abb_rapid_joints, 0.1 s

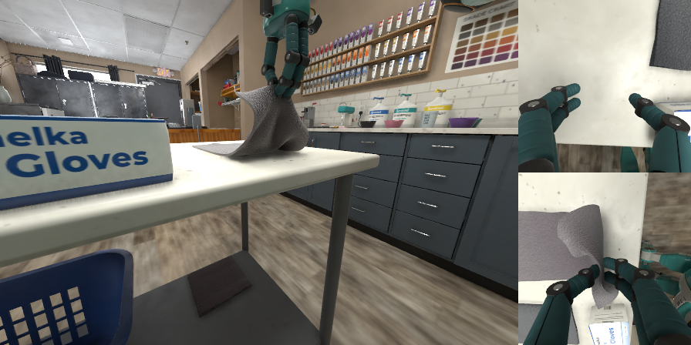R joints 125 94 -66 118 -66 102 56, 427 -281 978, 2 0 -100, -100 0 -2, 0, tips 0 -13 147, 12 5 147, -12 5 147. L joints 90 82 -24 116 -90 109 -35, 498 290 972, 30 0 -95, 1 -100 0, 70, tips 0 44 146, 12 -42 147, -12 -43 147. Torso joints 336. Head -34 14. Camera 166 -53 907, 80 -55 -25, -56 -83 0
T_ROB_R: MoveAbsJ [125.2,93.6,-66.3,117.9,-66.2,102.1,56.4], vmax, fine, tool0;
T_ROB_R: g_MoveTo 0.4;
T_ROB_R: Set_thumb [0.0,-12.9,146.8];
T_ROB_R: Set_index [11.5,4.8,147.3];
T_ROB_R: Set_middle [-11.5,4.5,146.9];
T_ROB_L: MoveAbsJ [90.3,82.0,-23.6,116.4,-89.5,108.8,-34.9], vmax, fine, tool0;
T_ROB_L: g_MoveTo 69.9;
T_ROB_L: Set_thumb [0.0,44.2,145.7];
T_ROB_L: Set_index [11.5,-42.5,146.9];
T_ROB_L: Set_middle [-11.5,-43.1,146.7];
Set_torso [336.2];
Set_head [-34.4,14.3];

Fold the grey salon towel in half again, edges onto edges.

T_ROB_R: MoveAbsJ [123.0,98.4,-65.8,126.2,-67.4,97.3,58.7], vmax, fine, tool0;
T_ROB_R: g_MoveTo 0.0;
T_ROB_R: Set_thumb [0.0,8.1,136.4];
T_ROB_R: Set_index [11.5,-9.9,140.0];
T_ROB_R: Set_middle [-11.5,-9.1,139.8];
T_ROB_L: MoveAbsJ [90.4,82.0,-23.6,116.3,-89.6,108.9,-34.9], vmax, fine, tool0;
T_ROB_L: g_MoveTo 69.7;
T_ROB_L: Set_thumb [0.0,44.5,145.7];
T_ROB_L: Set_index [11.5,-42.8,146.9];
T_ROB_L: Set_middle [-11.5,-42.7,146.7];
